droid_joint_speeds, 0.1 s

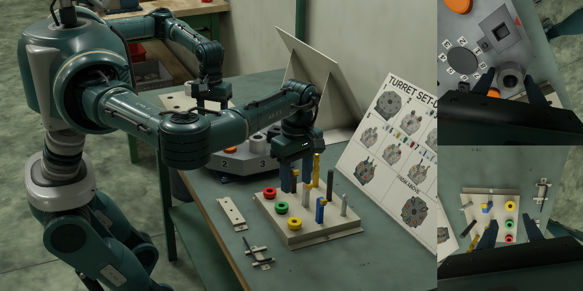R joints 97 74 -99 102 91 -87 103, 429 -401 152, 0 0 -100, -97 -25 0, 50. L joints 84 28 -92 110 84 -87 -54, 393 61 109, 0 0 -100, -70 72 0, 61. Torso joints 409. Base. Camera -49 -1308 798, 28 84 -47, 94 -34 -4

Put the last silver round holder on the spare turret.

[0.00, 0.01, 0.00, 0.01, 0.00, 0.00, 0.00, 0.54, 0.12, 0.00, 0.10, 0.06, 0.14, -0.12, 0.05, 0.45, -0.001, 0.000, 0.000, 0.00]
